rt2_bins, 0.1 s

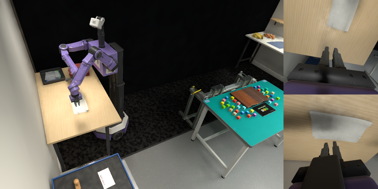R 405 82 945, 18 2 -98, -18 98 -1, 16. L 483 358 1008, -4 -12 -99, -100 7 4, 16. Base. Camera 795 1629 2219, -48 -59 -65, -81 57 8

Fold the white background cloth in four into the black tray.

0 127 134 127 128 133 115 212 127 131 131 130 126 129 212 128 128 128
